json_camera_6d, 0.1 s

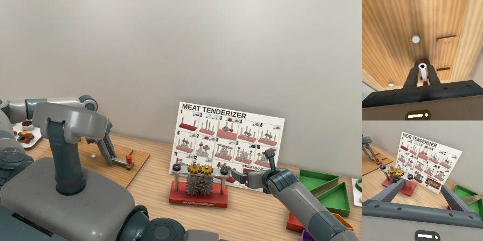R 246 173 1422, -15 -2 99, 99 -7 15, 128. L -293 160 1768, 29 85 43, 36 -52 77, 26. Base. Camera 1169, 2 -82 -57
{"right": {"position": [0.246, 0.173, 1.422], "rotation": [-0.070, -0.997, -0.033, 0.986, -0.075, 0.152], "gripper": 0.128}, "left": {"position": [-0.293, 0.160, 1.768], "rotation": [-0.884, 0.071, 0.463, 0.364, -0.518, 0.774], "gripper": 0.026}, "base": [0.000, 0.000, 0.000]}

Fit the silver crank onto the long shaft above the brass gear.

{"right": {"position": [0.245, 0.173, 1.422], "rotation": [-0.070, -0.997, -0.033, 0.986, -0.074, 0.152], "gripper": 0.128}, "left": {"position": [-0.294, 0.155, 1.766], "rotation": [-0.884, 0.071, 0.463, 0.364, -0.518, 0.774], "gripper": 0.000}, "base": [0.000, 0.000, 0.000]}
